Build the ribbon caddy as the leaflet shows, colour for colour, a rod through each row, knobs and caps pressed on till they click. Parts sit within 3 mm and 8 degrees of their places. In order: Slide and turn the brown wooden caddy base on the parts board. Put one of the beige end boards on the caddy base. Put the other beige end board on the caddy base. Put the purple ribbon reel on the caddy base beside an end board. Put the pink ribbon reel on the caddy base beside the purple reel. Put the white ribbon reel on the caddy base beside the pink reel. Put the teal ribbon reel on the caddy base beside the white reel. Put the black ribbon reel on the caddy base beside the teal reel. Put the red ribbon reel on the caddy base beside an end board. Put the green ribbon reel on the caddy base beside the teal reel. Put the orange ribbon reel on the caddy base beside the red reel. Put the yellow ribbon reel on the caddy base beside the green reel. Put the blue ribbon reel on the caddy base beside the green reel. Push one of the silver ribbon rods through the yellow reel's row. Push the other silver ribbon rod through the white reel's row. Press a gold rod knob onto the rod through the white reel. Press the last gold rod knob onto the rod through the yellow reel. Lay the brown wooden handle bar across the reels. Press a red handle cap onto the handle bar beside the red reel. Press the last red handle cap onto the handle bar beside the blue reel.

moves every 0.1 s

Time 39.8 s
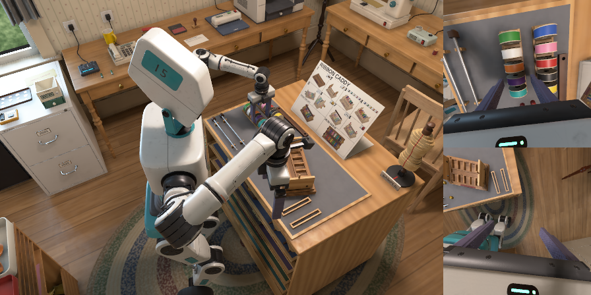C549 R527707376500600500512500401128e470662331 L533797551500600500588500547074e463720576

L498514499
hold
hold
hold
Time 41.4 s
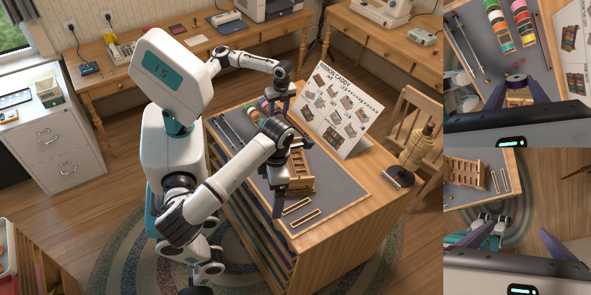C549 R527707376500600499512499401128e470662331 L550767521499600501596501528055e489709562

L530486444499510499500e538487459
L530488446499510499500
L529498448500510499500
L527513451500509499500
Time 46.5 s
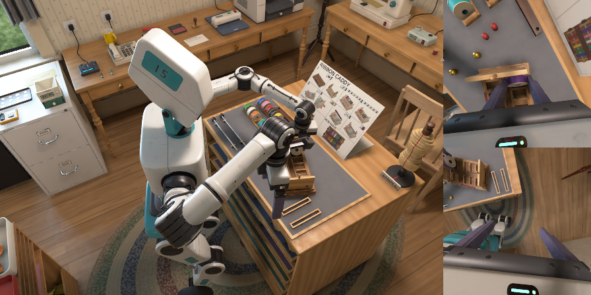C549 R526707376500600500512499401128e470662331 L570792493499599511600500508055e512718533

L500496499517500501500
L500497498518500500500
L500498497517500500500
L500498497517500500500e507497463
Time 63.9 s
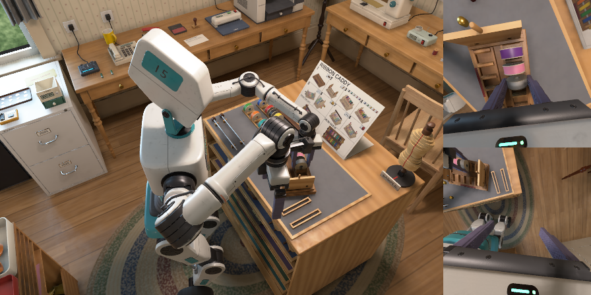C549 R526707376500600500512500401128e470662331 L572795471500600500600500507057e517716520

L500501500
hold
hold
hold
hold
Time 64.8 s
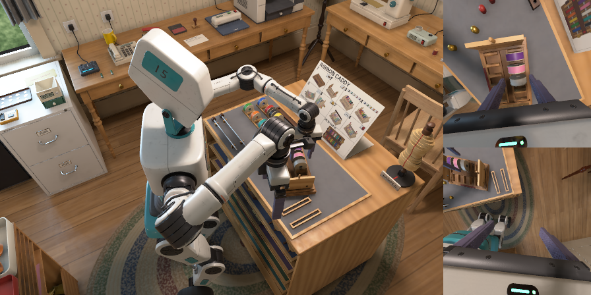C549 R527707376500600500512500401128e470662331 L570781475501600500600499509067e515710524

L484469540500494500500
L480485548500492501500
L479495552500491501500
L479498552500492501500
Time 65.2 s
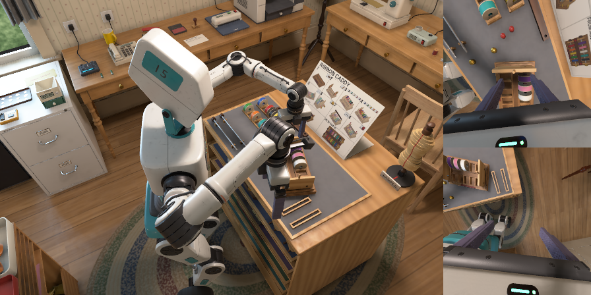C549 R527707376500600500512500401128e470662331 L562775493501600500598499520074e505705543

L478499551500492501500e471499540
L478499551500491501500e468498537
L477499551500491501500e467501534
L477499551501492501500e465504532
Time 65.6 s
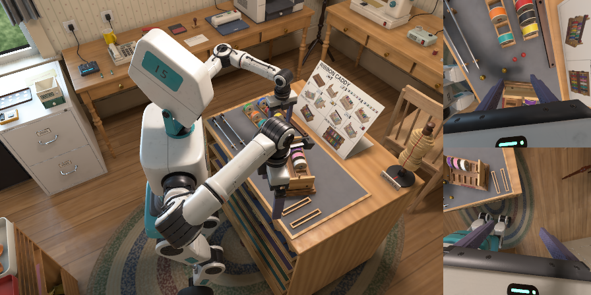C549 R527707376500600500512500401128e470663331 L550774518501600499594500534074e490705560

L477500552501492500500e464505529
L477502551500492500500
L479514547500492501500
L482527539500493501500
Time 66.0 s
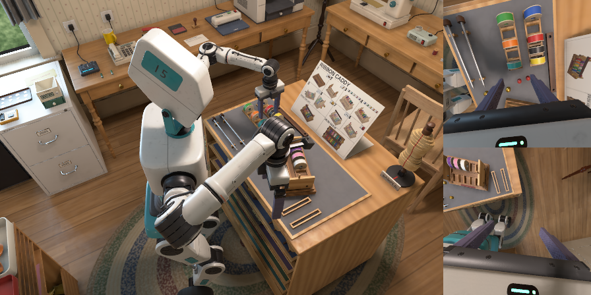C549 R526707376500600500512500401128e470662331 L540778539501600499589500545074e474709571

L489534524501496501500
L494532510
L498520502
hold
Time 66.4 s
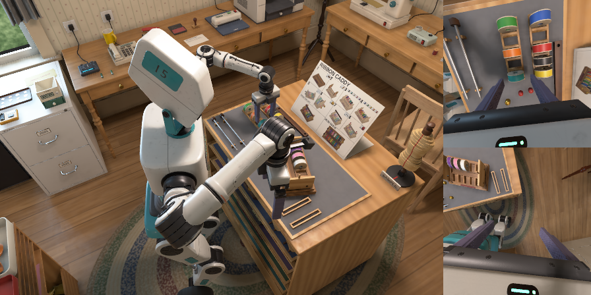C549 R527707376500600500512500401128e470662331 L537789543500600500588500547074e469714573

hold
hold
hold
L499511500
L498523500499499500500
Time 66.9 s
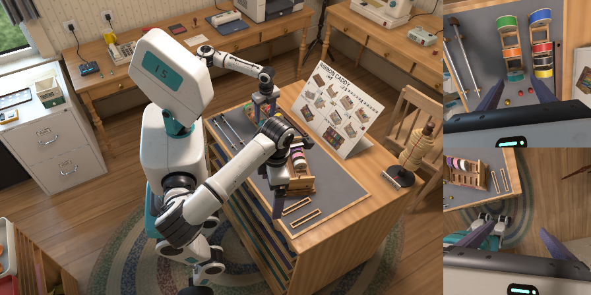C549 R527707376500600500512500401128e470662331 L537791543500600500588500547074e469714573

L498527500e501505500
L499524500e503504499
L499515499e502501499
Le500501500
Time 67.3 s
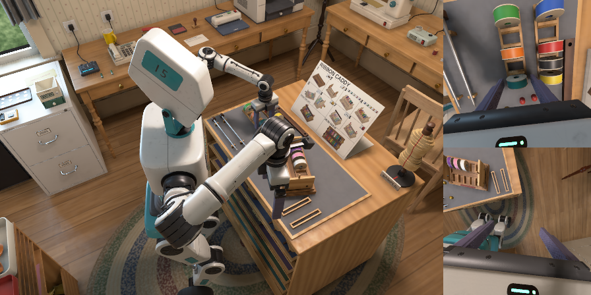C549 R527707376500600500512500401128e470662331 L536801543500600499588501547074e470716573

hold
L500500501500500500470
L500500501
L500500500
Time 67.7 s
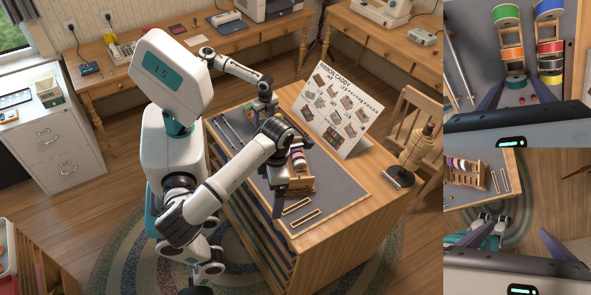C549 R527707376500600500512500401128e470662331 L537801543500600499588500547074e470716573

hold
hold
hold
hold
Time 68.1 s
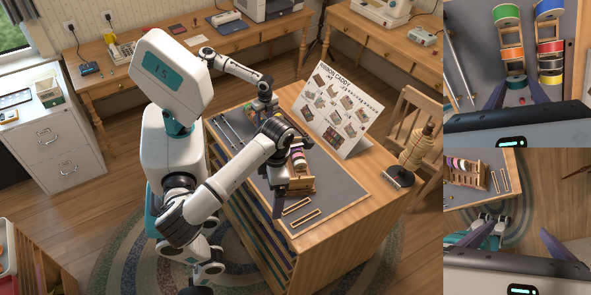C549 R527707376500600500512500401128e470662331 L537801543500600499588500547055e470716573

hold
hold
L500482500
L500464500
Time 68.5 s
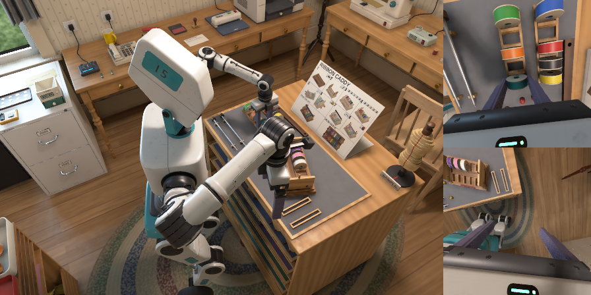C549 R527707376500600500512500401128e470662331 L537798543500600499588500547055e469716574

L500451499
L502446497
L506446487500502501500e510480493
L510451476500504501500
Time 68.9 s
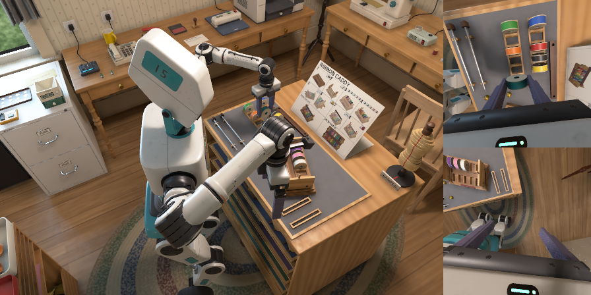C549 R526707376500600500512499401128e470662331 L538775540500600499589500546055e470709573

L515465462501506500500
L519481451501507500500
L522491446500507500500
L523495445499508500500e537490469
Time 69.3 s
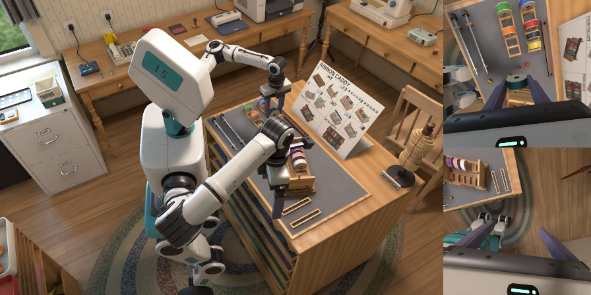C549 R527707376500600499512499401128e470662332 L545765524500600500592500539055e485703563

L522497445499508500500e535491466
L522498445500508499500e534492462
L521499444500508499500e531493459
L521499444499508499500
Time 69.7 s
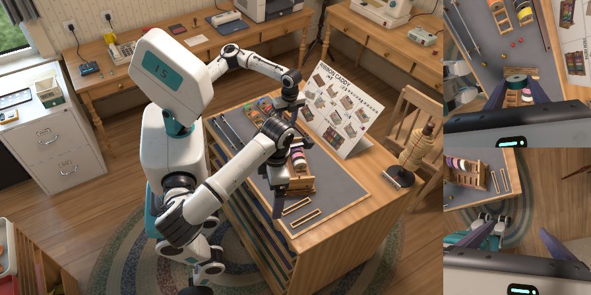C549 R527707376500600499512499401128e470662331 L557764497499600500597501526055e501699546

L522499444499508499500
L523500445499508499500
L522506447500508499500
L520515450500508499500
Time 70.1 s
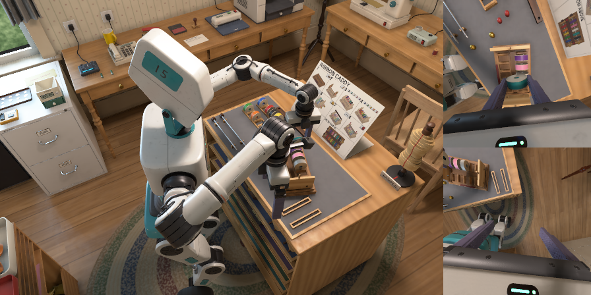C549 R527707376500600499512499401128e470662332 L567764473499600500599501514055e513700524

L516532463500506499500e512515462
L511546478
L506548491499501499500
L501541498
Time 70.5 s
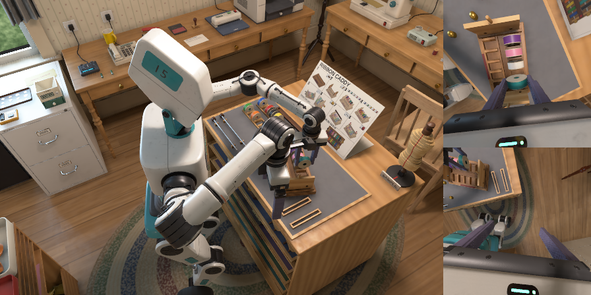C549 R527707376500600500512500401128e470662331 L572781462499600500600501508055e518709512

L500523500
L500507501
L500500501
hold
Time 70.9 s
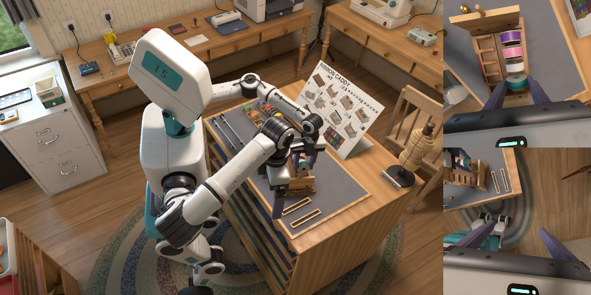C549 R527707376500600500512500401128e470662331 L572787462500600499600500508055e518712513

L500501501
L500507500
L500514500
L500517500501500499500
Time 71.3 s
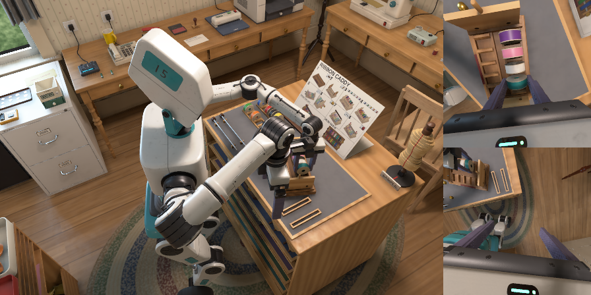C549 R527707376500600500512500401128e470662331 L572790462500600499600500508055e518714513

L500516501501500499514
L500509500500500500512
hold
L500500500
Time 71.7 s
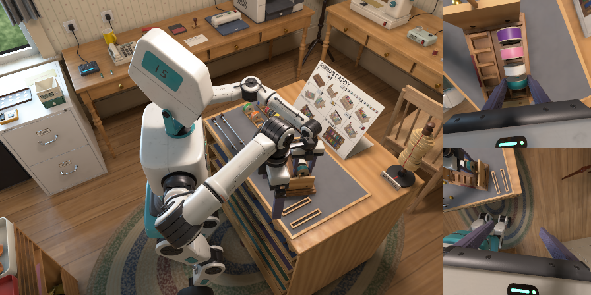C549 R527707376500600500512500401128e470662331 L572795462500600500600500508056e518716513

hold
hold
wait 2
L500483500e499488500
L500465500e499479499
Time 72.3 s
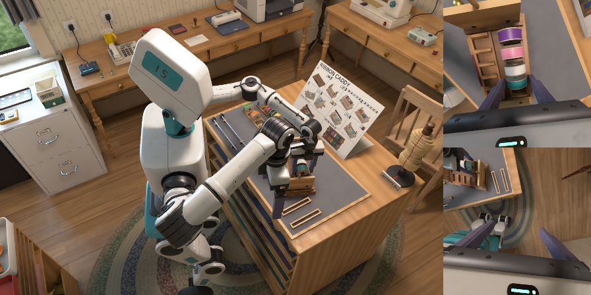C549 R527707376500600500512500401128e470662331 L572792462500600500600500508067e518714513

L499452503e497476503
L497449508500499500507e494474509
L494456524500497500500
L491469539500495500500
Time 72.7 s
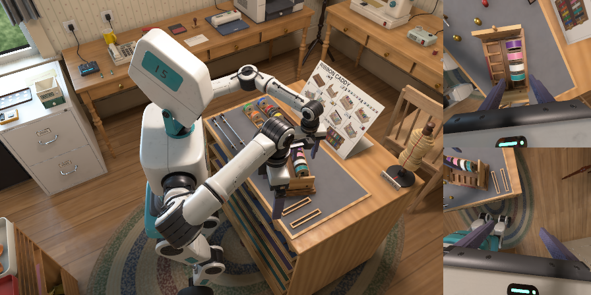C549 R527707376500600500512500401128e470662331 L571772467501600500599499510070e516703518

L490486551500494500500
L490500556500494501500e483497546
L491508557500494501500
L492509556500493501500
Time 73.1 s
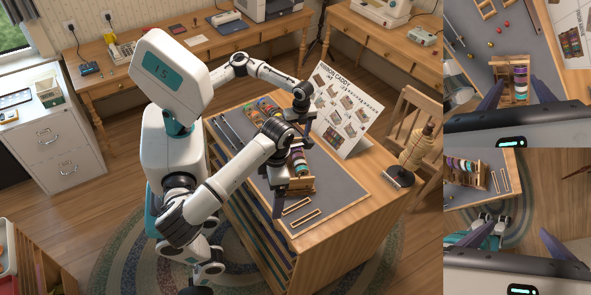C549 R527707376500600500512500401128e470662331 L566769490501600500598499519074e507702538

L491507556501493501500
L491506557501493501500
L491507557500493500500e476504532
L491508557500494500500e474503530
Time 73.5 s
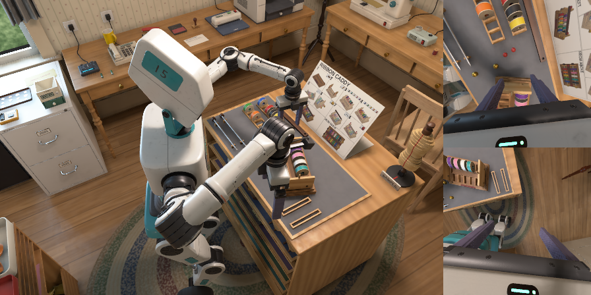C549 R527707376500600500512500401128e470662331 L561773515501600500595499530074e497705554

L491507556500494500500
L491508556501493500500
L492508557501493501500
L492509557500493501500
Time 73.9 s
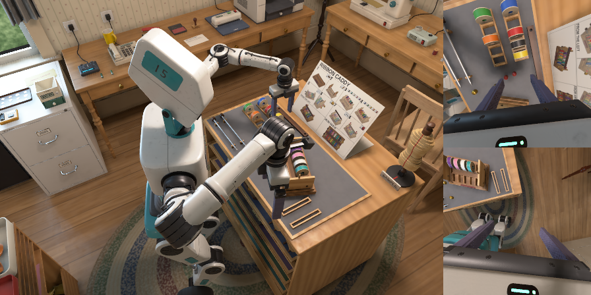C549 R527707376500600500512500401128e470662331 L557775536501600500593499538074e485708564

L491514555500493500500e480507515
L492519551501494500500e482507512
L495525534e490508507
L497530516501498500500
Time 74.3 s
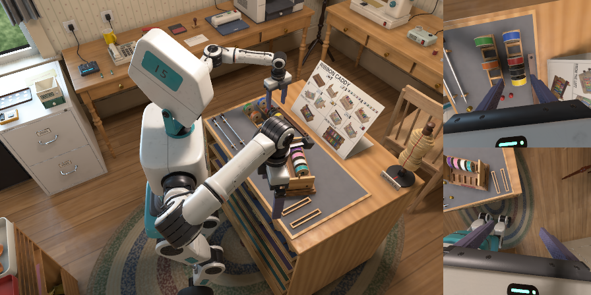C549 R526707376500600500512500401128e470662331 L553782559501600500589500546074e478711569

L499520505
hold
L500500500
hold
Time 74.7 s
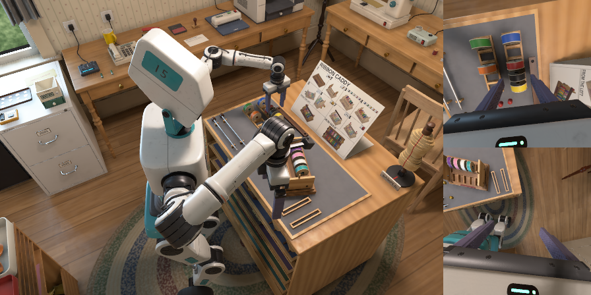C549 R527707376500600500512500401128e470662331 L552789561501600500588499547074e478713570

L500502500
L500512500
L500522501
L501526502
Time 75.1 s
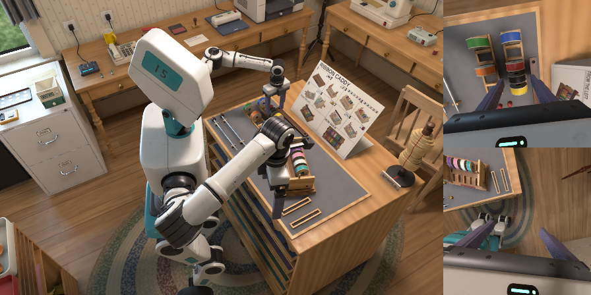C549 R527707376500600500512500401128e470662331 L552794562500600500588499547074e478715570

L501525502
L500515500
hold
L500500500
